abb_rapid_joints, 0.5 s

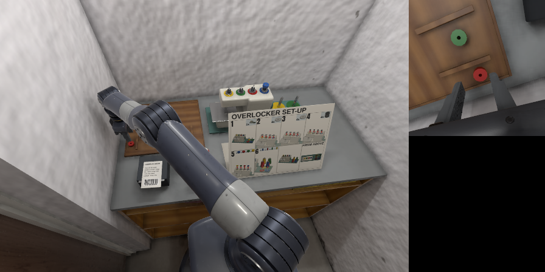R joints -38 83 23 0 74 -48, 590 413 86, -1 -1 -100, -100 7 1, 40. Torso joints 591. Base. Head -7 54. Camera 14 146 817, 58 -8 -81, -13 -99 0
MoveAbsJ [-37.9,82.8,23.2,0.0,74.4,-48.2], vmax, fine, tool0;
g_MoveTo 39.8;
Set_torso [591.5];
Set_base [0.0,0.0,0.0];
Set_head [-7.3,54.0];

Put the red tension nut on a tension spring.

MoveAbsJ [-38.9,86.9,19.6,-0.1,73.4,-49.4], vmax, fine, tool0;
Set_head [-7.2,53.9];
